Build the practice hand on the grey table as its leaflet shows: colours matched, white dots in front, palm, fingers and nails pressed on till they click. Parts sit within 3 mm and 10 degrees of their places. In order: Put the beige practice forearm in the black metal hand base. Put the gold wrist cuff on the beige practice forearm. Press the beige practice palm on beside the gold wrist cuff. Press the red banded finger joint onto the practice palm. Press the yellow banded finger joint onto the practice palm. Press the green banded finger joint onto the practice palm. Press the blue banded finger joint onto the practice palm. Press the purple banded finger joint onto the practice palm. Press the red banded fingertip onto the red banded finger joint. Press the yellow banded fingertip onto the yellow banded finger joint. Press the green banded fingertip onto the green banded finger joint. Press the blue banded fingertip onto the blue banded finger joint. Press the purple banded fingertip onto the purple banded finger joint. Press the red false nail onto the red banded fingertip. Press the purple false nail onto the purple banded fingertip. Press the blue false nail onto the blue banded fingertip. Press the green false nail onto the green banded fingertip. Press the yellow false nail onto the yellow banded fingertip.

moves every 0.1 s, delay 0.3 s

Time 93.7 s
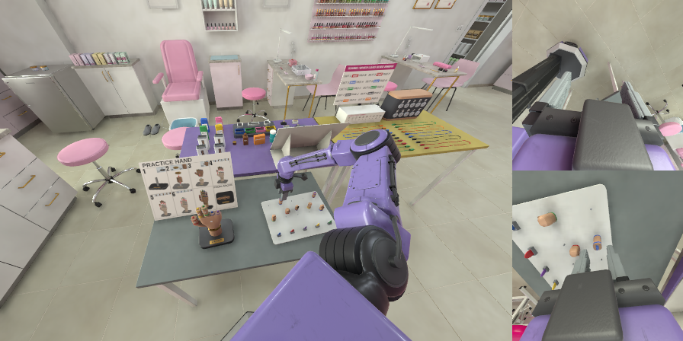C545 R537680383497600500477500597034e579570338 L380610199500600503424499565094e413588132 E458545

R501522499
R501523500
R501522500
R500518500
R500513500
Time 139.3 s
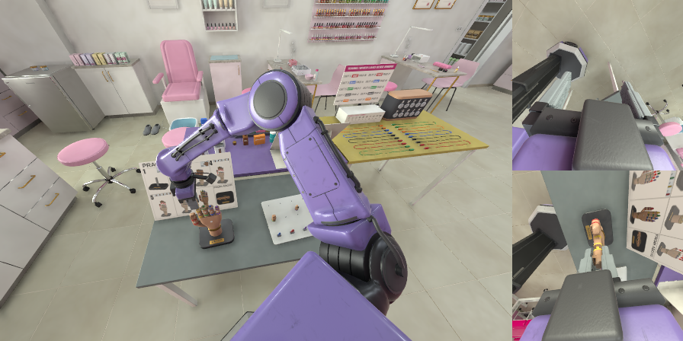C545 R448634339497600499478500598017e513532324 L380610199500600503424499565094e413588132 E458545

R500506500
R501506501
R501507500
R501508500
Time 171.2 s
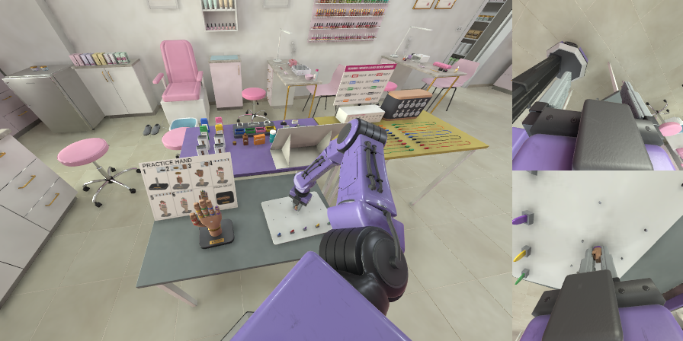C545 R557694376498600498422500563016e569564342 L380610199500600503424499565094e413588132 E458545

R473459490499506500500
R464457487499508499500
R457458485499510500500
R452459484500510500500
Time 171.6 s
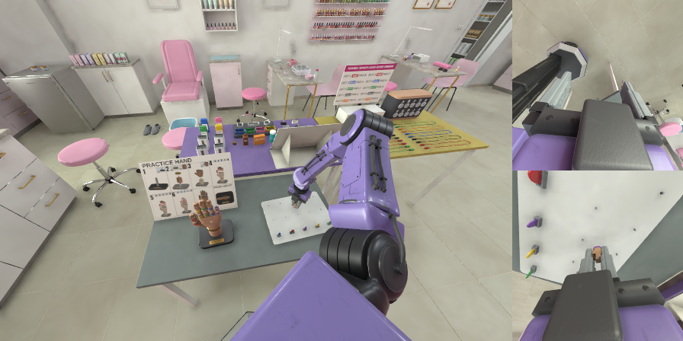C545 R553685375498600498424499565016e568557341 L380610199500600503424499565094e413588132 E458545

R449460482499510500500
R448461481499511500500
R447462480499511500500
R447464480499511500500
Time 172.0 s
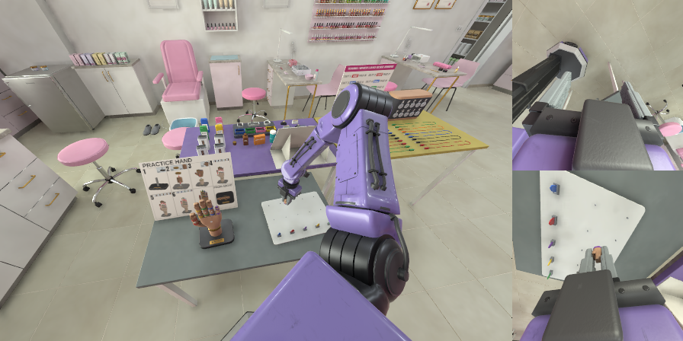C545 R538670369498600499432499573016e557542338 L380611199500600503424499565094e413588132 E458545

R446465480499511500500
R446465480499511500500
R446465481500511500500
R445465480500511501500
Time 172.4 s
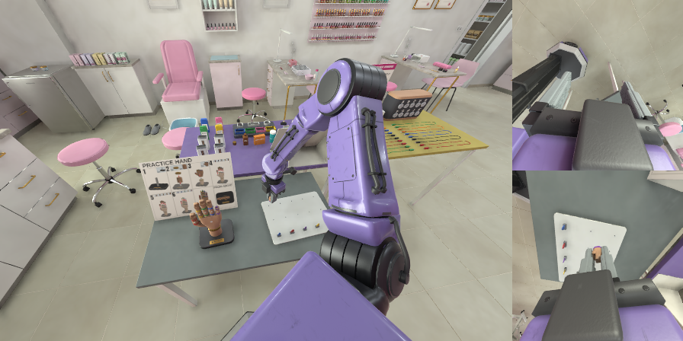C545 R519656362498600499443500582016e544530331 L380611199500600503424499565094e413588132 E458545

R444467480500511501500
R444469480499512501500
R446471481499511500500
R450474482499510500500
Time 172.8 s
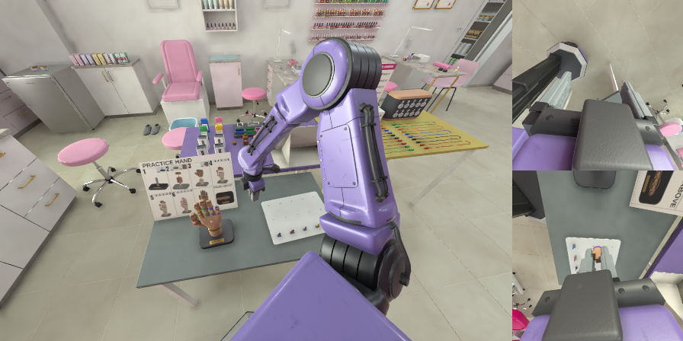C545 R499643354497600499456499590016e533521322 L380611199500600503424499565094e413588132 E458545

R454479484499509500500
R460485487500509501500
R466491489500507501500
R474498492500505501500
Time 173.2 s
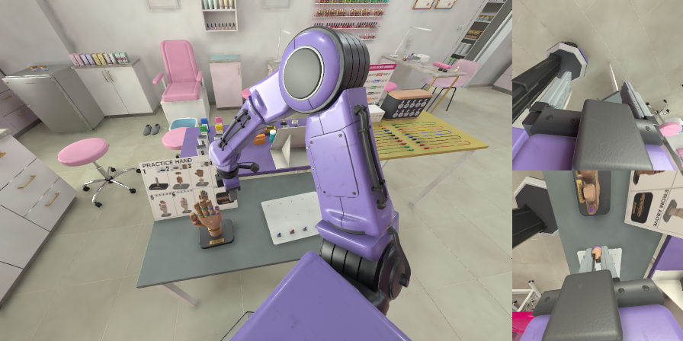C545 R480632347498600499469500595016e524517313 L380611199500600503424499565094e413588132 E458545

R482505495499504500500
R491510498
R497511500500501500500
R500510501
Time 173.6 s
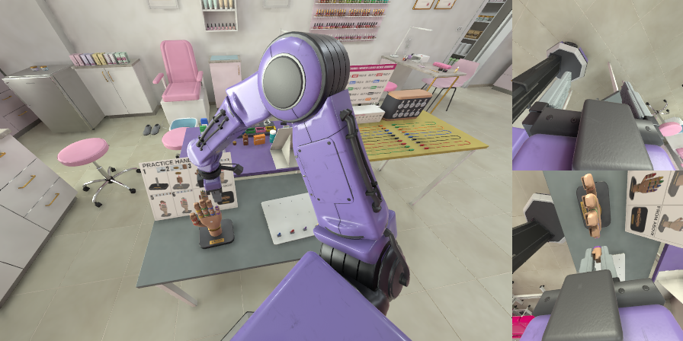C545 R468629343497600500477500597016e517518309 L380611199500600503424499565094e413588132 E458545

R501509501
R501507500
R500505500
hold
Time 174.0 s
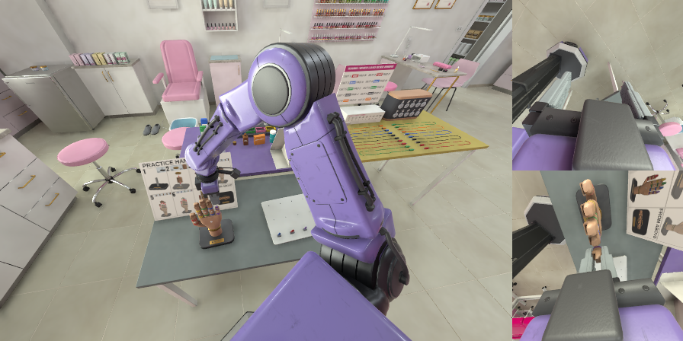C545 R466633343497600499478500598016e513520310 L380610199500600503424499565094e413588132 E458545

hold
hold
hold
hold
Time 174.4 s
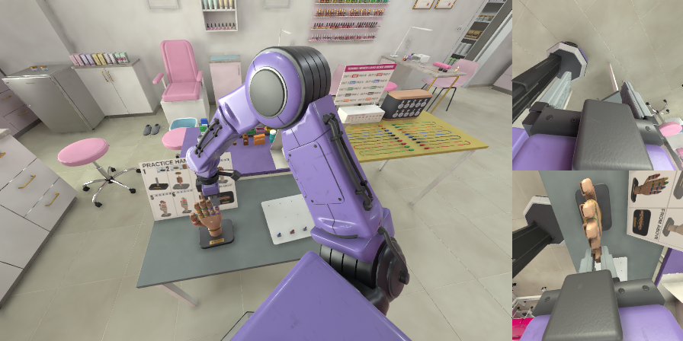C545 R466635343497600499478500598016e513521311 L380611199500600503424499565094e413588132 E458545

R500501500
R500503499
R501505499
R501506500
R500506501
R500506501
R500506500
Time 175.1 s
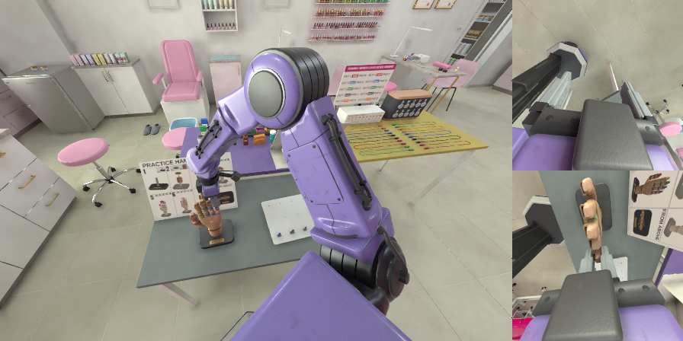C545 R466636343497600499478500598016e512521311 L380611199500600503424499565094e413588132 E458545

R500507500
R500507500
R500506500
R500506500
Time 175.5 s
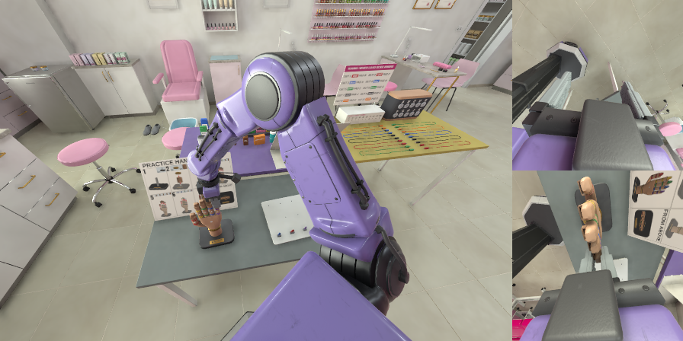C545 R466639343497600499478500598016e511523312 L380611199500600503424499565094e413588132 E458545

R500507500
R500508500
R500509500
R500510501
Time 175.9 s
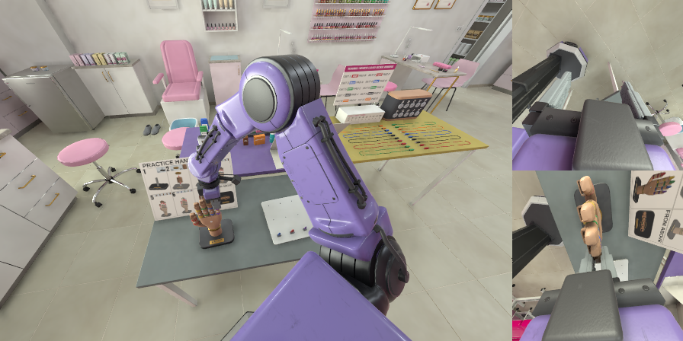C545 R466640343497600500478500598016e510524313 L380611199500600503424498565094e413588133 E458545

R500511500
R500510500
hold
R500509500
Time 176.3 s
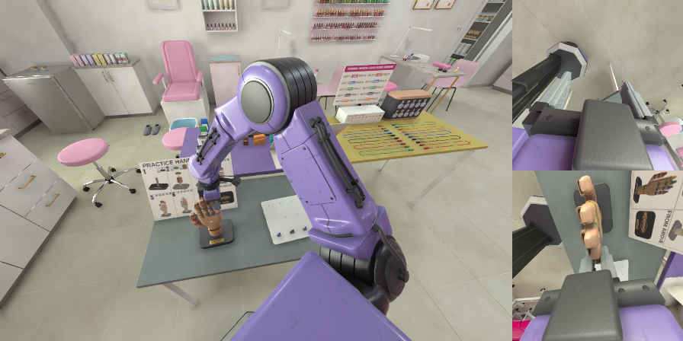C545 R466642343497600500478500598016e509525313 L380611199500600503424498565094e413588133 E458545

R501506501
R501504501
R501502501
R501501500
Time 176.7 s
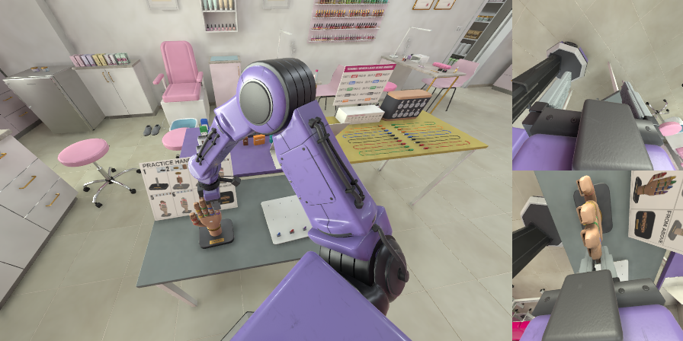C545 R466642344497600500478499598016e509525314 L380611200500600503424498565094e413588133 E458545

hold
R500500500
hold
hold
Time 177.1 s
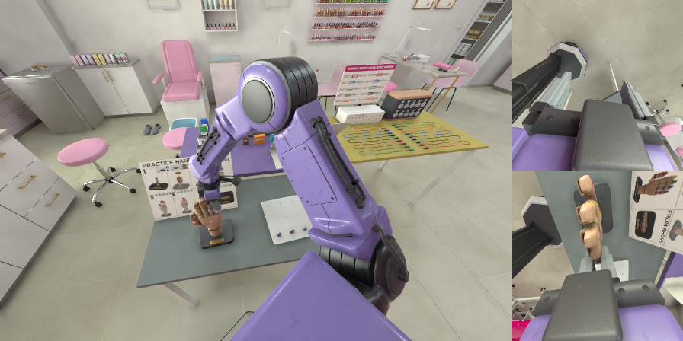C545 R466642343497600499478500598016e510524313 L380610199500600503424499565094e413588132 E458545

R500501500500500500515
R500501500500500500512
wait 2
R501498500
R501489500
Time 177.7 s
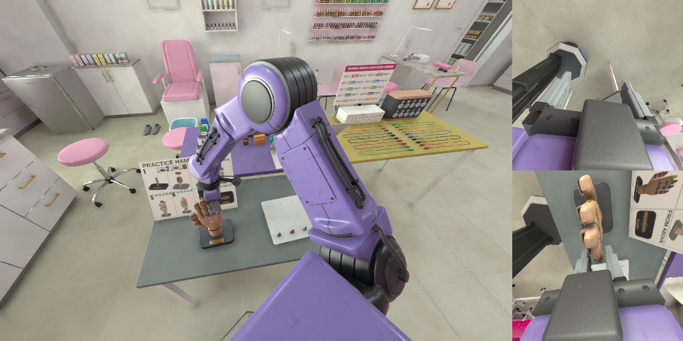C545 R466642343497600499478500598028e509525313 L380610199500600503424499565094e413588132 E458545

R501478500
R500463500
R503456499
R520469499
